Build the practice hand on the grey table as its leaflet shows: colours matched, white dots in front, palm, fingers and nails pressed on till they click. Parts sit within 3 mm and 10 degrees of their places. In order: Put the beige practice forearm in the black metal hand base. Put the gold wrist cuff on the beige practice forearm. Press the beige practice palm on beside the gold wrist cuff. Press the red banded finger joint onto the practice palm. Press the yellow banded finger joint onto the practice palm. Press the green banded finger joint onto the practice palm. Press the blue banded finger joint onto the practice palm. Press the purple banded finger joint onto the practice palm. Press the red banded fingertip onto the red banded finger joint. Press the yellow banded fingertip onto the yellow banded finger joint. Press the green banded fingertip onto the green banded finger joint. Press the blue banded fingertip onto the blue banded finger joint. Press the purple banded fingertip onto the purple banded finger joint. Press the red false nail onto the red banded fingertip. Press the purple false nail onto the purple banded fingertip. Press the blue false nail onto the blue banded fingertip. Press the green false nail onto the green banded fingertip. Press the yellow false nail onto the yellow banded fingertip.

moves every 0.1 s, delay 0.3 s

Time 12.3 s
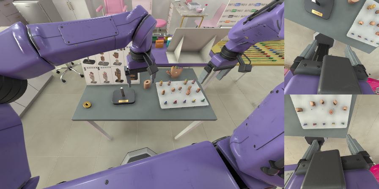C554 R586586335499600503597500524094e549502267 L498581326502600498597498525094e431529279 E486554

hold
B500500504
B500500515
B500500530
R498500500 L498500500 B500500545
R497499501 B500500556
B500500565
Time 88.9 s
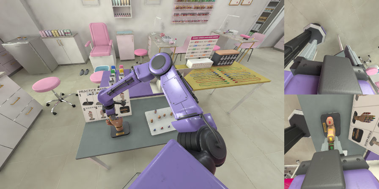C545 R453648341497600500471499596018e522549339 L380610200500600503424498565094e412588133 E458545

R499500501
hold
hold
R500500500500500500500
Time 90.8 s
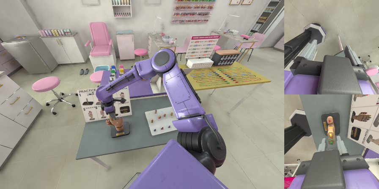C545 R454639340497600499471500596034e524545337 L380610199501600503424499565094e413588132 E458545

R545499524500501500500e543502507
R553517527e546510509
R555524528e546514508
R554526527500501499500e544518506
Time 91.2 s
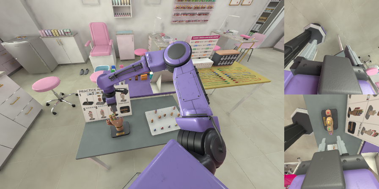C545 R462625345497600500471500596034e535538337 L380610199501600503424499565094e413588133 E458545

R552527526
R550528525500502499500
R550530524
R551532524e539525498
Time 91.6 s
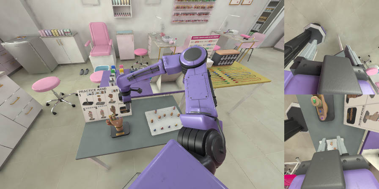C545 R481634354496600499473500596034e552543339 L380610199501600503424499565094e413588132 E458545

R551533524500501500500e539528496
R551534524e534529495
R550534524e531528493
R548535523501501499500e526527493
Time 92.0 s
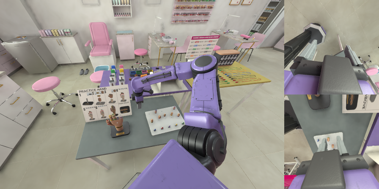C545 R500645364497600499474500597034e566551339 L380610199501600503424499565094e413588132 E458545

R547536523501502499500
R543536522
R539534521500501500500
R533531519
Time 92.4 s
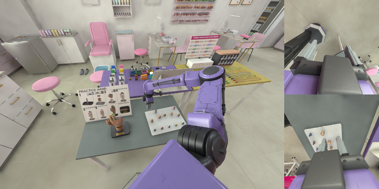C545 R518657372496600499475500597034e579562337 L380610199501600503424499565094e413588132 E458545

R527528516
R521525512
R516522509
R510518505501501500500
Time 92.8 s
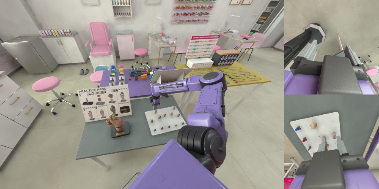C545 R532670380497600499477501597034e582568336 L380610199500600503424499565094e413588132 E458545

R505514503
R501509501
hold
R500502500
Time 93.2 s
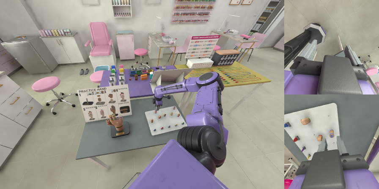C545 R537678383497600499477500597034e580570337 L380610199500600503424499565094e413588132 E458545

hold
hold
hold
R500507500
R500515500
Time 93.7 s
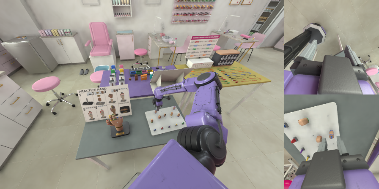C545 R537680383497600500477500597034e579570338 L380610199500600503424499565094e413588132 E458545

R501522499
R501523500
R501522500
R500518500
R500513500
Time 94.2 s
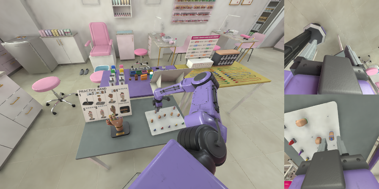C545 R537684383497600499477500597034e576571340 L380610199500600503424499565094e413588132 E458545

R500508500
R500504500500500500500
R500502500
R500501500
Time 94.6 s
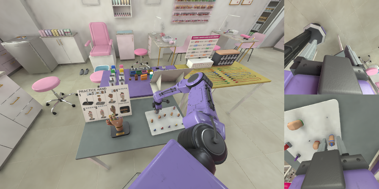C545 R537691383497600499477500597034e571574342 L380610199500600503424499565094e413588132 E458545

hold
hold
R500500500500500500466
hold
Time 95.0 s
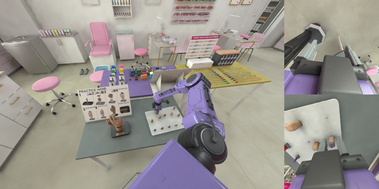C545 R537693383497600499477500597034e570574342 L380610199500600503424499565094e413588132 E458545

hold
hold
hold
hold
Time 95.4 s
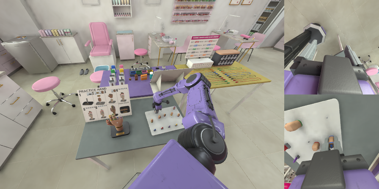C545 R537693383497600499477500597017e570574342 L380610199500600503424499565094e413588132 E458545

R500498500
R500489499
R498479498e516492493
R490468494
R480462489
R469458485
R463457481
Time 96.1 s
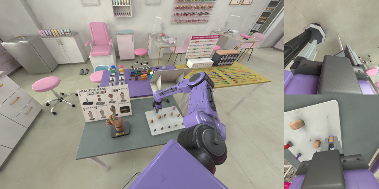C545 R537688382497600499477500597017e573573341 L380610199501600503424499565094e413588132 E458545

R458459479e495482500
R457462477e490482502
R456465476e486481503
R456467475
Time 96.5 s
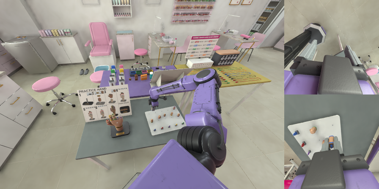C545 R526673377497600500477499597017e577567339 L380610199500600503424499565094e413588132 E458545

R455467475
R454467475
R453468475e469478503
R453470475e467480502
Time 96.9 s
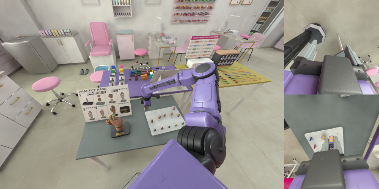C545 R510660368497600500477500597017e572560340 L380610199500600503424499565094e413588132 E458545

R453472474e466480500
R453473475500501500500e464479498
R454474475e463482497
R455476476
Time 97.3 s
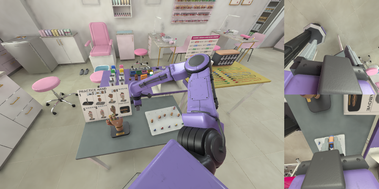C545 R493648359497600500477500597017e561551341 L380610199500600503424499565094e413588132 E458545

R459481478
R463485480
R468490482
R472494484
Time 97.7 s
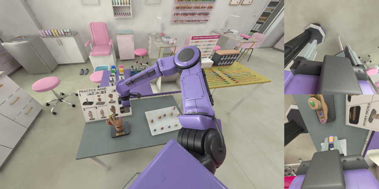C545 R476639350498600500478500598017e547544340 L380610199500600503424499565094e413588132 E458545

R478500488
R484505492e486505500
R491509496
R496510499
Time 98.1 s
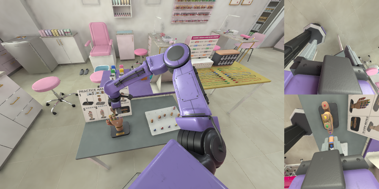C545 R464636343498600500478500598017e536540338 L380610199500600503424499565094e413588132 E458545

R499511500
R501510500
R500508500
R500505500
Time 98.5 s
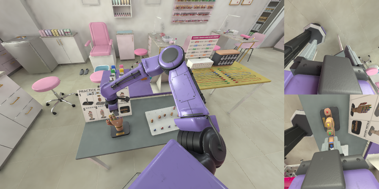C545 R461639342497600500478500598017e531542338 L380610199500600503424499565094e413588132 E458545

hold
hold
hold
hold
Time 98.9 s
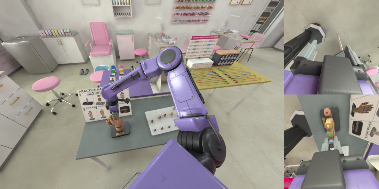C545 R461641342497600500478500598017e530543338 L380610199500600503424499565094e413588132 E458545

hold
R500501500500498500500
R500503500500494500500
R500505500500492500500
R501505500
R501506500
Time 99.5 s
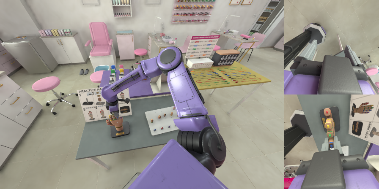C545 R461642342497600500477500597017e530543338 L380610199500600503424499565094e413588132 E458545

R500506500
R500507500
R500507500
R500507500
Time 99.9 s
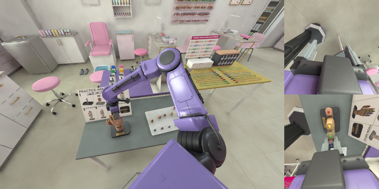C545 R461644342497600499471500596017e530545339 L380610199500600503424499565094e413588132 E458545

R500506500
R500505500
R500506501
R500508501
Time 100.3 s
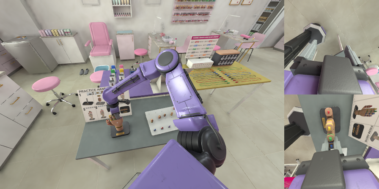C545 R461646342497600499471500596017e529546339 L380610199500600503424499565094e413588132 E458545

R500509501
R500511501
R500512501
R500512501499500500500
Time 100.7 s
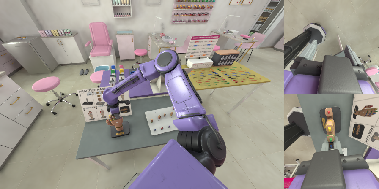C545 R460647342497600500471500596017e528547340 L380610199500600503424498565094e413588133 E458545

hold
R501508501
R500506501
R500504501
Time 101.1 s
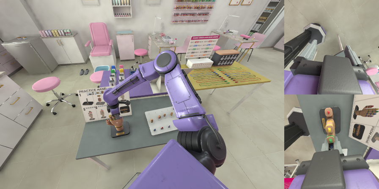C545 R460648343497600499471500596017e527547340 L380610200500600503424498565094e413588133 E458545

R500502500
R500500500e501501501
Re502502502
hold
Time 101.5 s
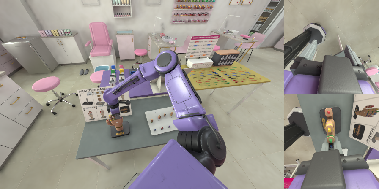C545 R460648342497600499471500596017e528547340 L380610199500600503424498565094e413588133 E458545

hold
hold
R500500500500500500516
hold
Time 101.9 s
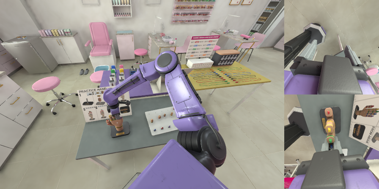C545 R461648342497600499471500596017e528548340 L380610199500600503424499565094e413588132 E458545

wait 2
R500498500
R500489500
R500477500
R501463500
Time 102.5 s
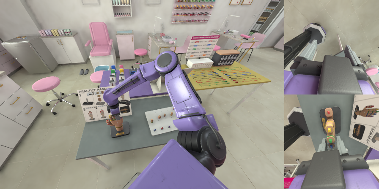C545 R461649342497600499471500596033e528548340 L380610199500600503424499565094e413588132 E458545

R504454501
R518458507e530484496
R534469514e542491499
R548487519500501500500e550500502
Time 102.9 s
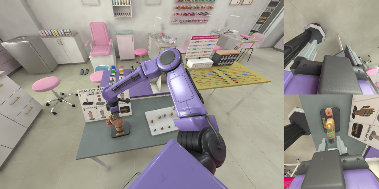C545 R461641342497600499471500596033e531544338 L380610199501600503424499565094e413588132 E458545

R554500522e552506502
R556510523500501499500e552513502
R556514523
R557517523500501499500
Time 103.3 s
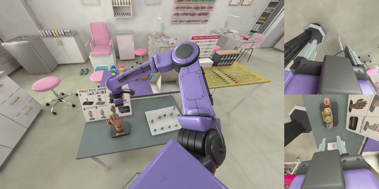C545 R471629346496600499471499596033e545539338 L380610199501600503424499565094e413588133 E458545

R558518523
R558519524500501499500e551533492
R558520524
R557521524500501499500
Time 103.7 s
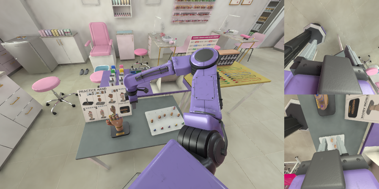C545 R491633354496600499472500596033e564545338 L380610199501600503424499565094e413588132 E458545

R556522524e549563480
R554522522e545586474
R553523521e533587470
R555524522500501499500e523564469
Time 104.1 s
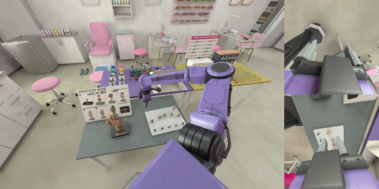C545 R512640363496600499473500596033e583559333 L380610199501600503424499565094e413588132 E458545

R557525522500502498500
R557526522
R557526522
R556528522501501499500e505525480
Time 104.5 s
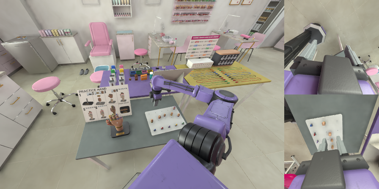C545 R530647372495600499474500596033e597588323 L380610199501600503424499565094e413588132 E458545

R555529522e502522484
R554530522e499518490
R554530523500501499500e498513494
R550529521e496511498
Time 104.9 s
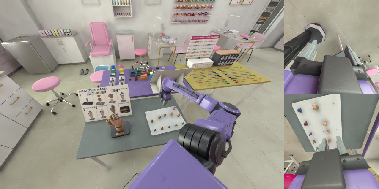C545 R551656380496600499475500597033e601598315 L380610199501600503424499565094e413588132 E458545

R545527518
R538526515e497499505
R532525513e497494508
R525523511501501499500e497492509
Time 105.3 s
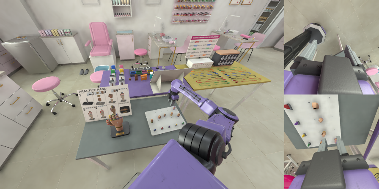C545 R570667388496600498476501597033e600604312 L380610199500600503424498565094e413588132 E458545

R518520509e497492509
R513516506e497495507
R508512503
R504508501
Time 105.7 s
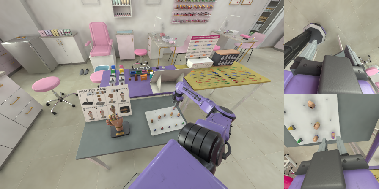C545 R581677393496600498477501597033e598603315 L380610199500600503424498565094e413588132 E458545

hold
hold
hold
R501510499
